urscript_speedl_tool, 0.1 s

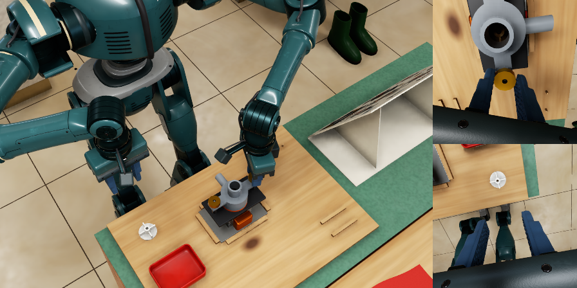R -187 873 533, 0 100 0, -82 0 -57, 44. L 91 963 605, 0 100 0, -24 0 97, 27. Base. Camera 1103, 0 81 58, 100 0 0

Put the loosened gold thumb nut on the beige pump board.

speedl(in_tool([0.000, 0.000, 0.000, 0.00, 0.00, 0.00]), a=5) # right
rq_move(153) # right
speedl(in_tool([0.002, -0.004, -0.002, 0.00, 0.00, -1.97]), a=5) # left
rq_move(216) # left
set_base([0.000, 0.000, 0.00])
